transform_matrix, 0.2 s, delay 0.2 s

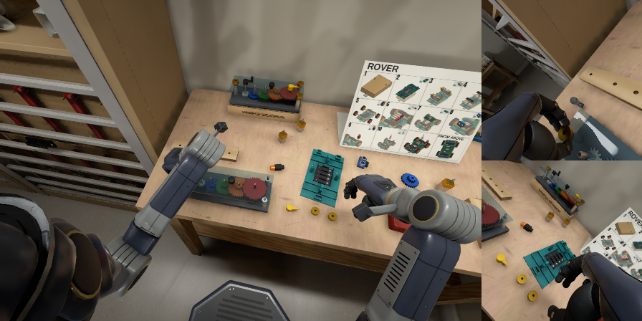R 398 -219 144, 0 0 -100, 97 26 0, 36, tips 15 21 124, 24 72 126, 6 72 125, -10 40 66, -21 39 59. L 435 258 84, 0 0 -100, -31 -95 0, 19, tips 14 -30 124, 24 -64 125, 6 -63 124, -10 -43 56, -22 -42 51. Base. Head 12 55. Camera 103 15 685, 56 12 -82, 21 -98 0
right matrix: -0.259 0.966 -0.002 0.398 0.966 0.259 -0.004 -0.219 -0.003 -0.004 -1.000 0.144; gripper: 0.036; thumb: 0.015 0.021 0.124; index: 0.024 0.072 0.126; middle: 0.006 0.072 0.125; ring: -0.010 0.040 0.066; little: -0.021 0.039 0.059
left matrix: 0.950 -0.312 -0.003 0.435 -0.312 -0.950 0.002 0.258 -0.003 -0.001 -1.000 0.084; gripper: 0.019; thumb: 0.014 -0.030 0.124; index: 0.024 -0.064 0.125; middle: 0.006 -0.063 0.124; ring: -0.010 -0.043 0.056; little: -0.022 -0.042 0.051
base: 0.000 0.000 0.000
head: 0.209 0.961

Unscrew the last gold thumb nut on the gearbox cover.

right matrix: -0.259 0.966 -0.003 0.399 0.966 0.259 -0.005 -0.219 -0.004 -0.004 -1.000 0.144; index: 0.024 0.072 0.125
left matrix: 0.950 -0.313 -0.003 0.436 -0.313 -0.950 0.003 0.258 -0.003 -0.002 -1.000 0.084; gripper: 0.028; thumb: 0.014 -0.026 0.124; index: 0.024 -0.068 0.125; middle: 0.006 -0.068 0.124; little: -0.021 -0.042 0.051
head: 0.208 0.959
